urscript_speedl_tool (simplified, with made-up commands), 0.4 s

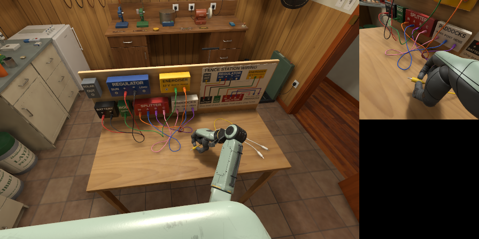R 88 749 467, -33 93 -17, -46 0 89, 0, tips 23 41 129, 25 66 131, 8 54 76, -14 52 67. Base. Head 83 48. Camera 804, 0 74 67, 100 0 0

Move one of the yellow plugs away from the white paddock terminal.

speedl(in_tool([0.098, -0.072, 0.023, 0.00, 0.00, 0.00]), a=5)
rq_move(255)
set_thumb([0.000, 0.000, 0.000])
set_index([0.000, 0.000, 0.000])
set_middle([0.000, 0.000, 0.000])
set_ring([0.000, 0.000, 0.000])
set_base([0.000, 0.000, 0.000])
set_head([0.00, 0.00])
